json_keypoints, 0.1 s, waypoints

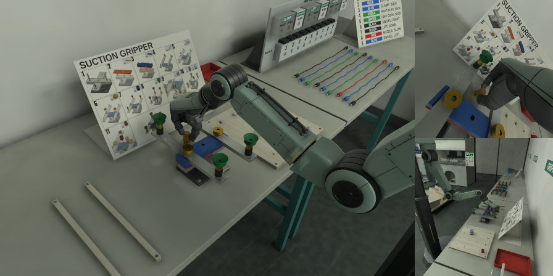R 360 -572 79, -8 -9 -99, 47 -88 4, 9, tips 19 37 148, 21 76 150, 8 54 76, -13 51 68. Base. Camera 611 143 669, -32 -71 -62, -93 36 6
{"arm": {"points": [370.1, -561.2, 198.0, 353.3, -559.2, 78.3, 367.0, -584.6, 79.4], "thumb": [18.7, 37.0, 148.1], "index": [20.9, 76.1, 149.7], "middle": [8.2, 54.0, 76.1], "ring": [-13.2, 50.7, 67.5]}, "base": [0.0, 0.0, 0.000]}

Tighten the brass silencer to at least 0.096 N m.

{"arm": {"points": [368.6, -560.4, 197.9, 353.2, -561.3, 78.1, 369.8, -583.4, 79.3], "thumb": [19.2, 38.0, 148.0], "index": [20.9, 75.6, 149.6], "middle": [8.2, 53.3, 76.6], "ring": [-13.3, 50.6, 67.5]}, "base": [0.2, 0.0, 0.001]}
